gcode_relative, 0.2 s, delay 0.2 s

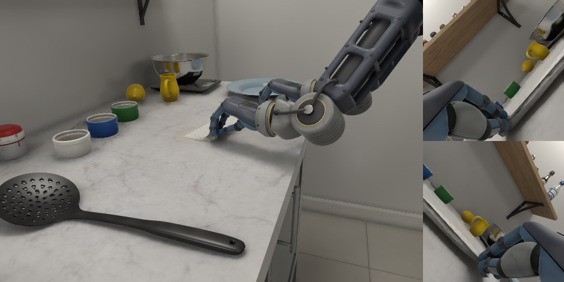R 650 -319 936, 68 -18 -71, 69 -19 70, 0, tips 12 35 105, 18 40 105, 3 42 106, -11 38 102. L 695 -146 936, 68 -18 -71, -69 18 -70, 0, tips 12 -34 105, 18 -43 106, 3 -39 105, -11 -38 103. Camera 469 441 1167, 36 -85 -38, -93 -37 -4

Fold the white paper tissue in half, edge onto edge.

T1 G91 G1 X0.0 Y0.0 Z0.0 A0.0 B0.0 C0.0 S30.6
T1 M100 (thumb) 0.1 -4.5 -0.6
T1 M100 (index) -0.3 3.9 -0.2
T1 M100 (middle) -0.1 4.0 -0.5
T1 M100 (ring) 0.7 6.3 -0.8
T2 G91 G1 X-1.1 Y0.0 Z-0.1 A0.0 B0.0 C0.0 S32.0
T2 M100 (thumb) -0.3 4.4 0.1
T2 M100 (index) 0.6 -7.8 -0.7
T2 M100 (middle) 1.1 -6.5 -0.1
T2 M100 (ring) 0.1 -2.4 -0.4
